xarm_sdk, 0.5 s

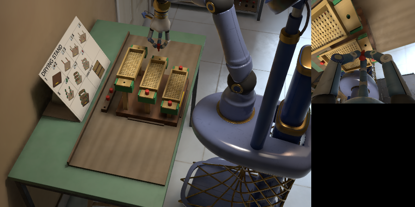R 464 -160 248, 3 8 -100, -73 -68 -8, 12, tips 0 -15 146, 11 6 146, -12 8 147. Base. Camera -33 1188 1420, 24 -63 -74, -93 -36 0
arm.set_servo_cartesian([463.5, -160.2, 247.9, -175.6, 2.2, -47.2])
arm.set_gripper_position(72)
arm.move_thumb(0.0, -15.2, 146.2)
arm.move_index(10.8, 5.9, 145.6)
arm.move_middle(-12.1, 8.2, 146.8)
base.move(0.0, 0.0, 0.0)

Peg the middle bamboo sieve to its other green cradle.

arm.set_servo_cartesian([458.8, -161.6, 208.5, -175.7, 2.1, -51.9])
arm.set_gripper_position(3)
arm.move_thumb(0.0, -6.2, 142.2)
arm.move_index(2.8, 2.0, 141.6)
arm.move_middle(-1.0, -1.0, 139.8)
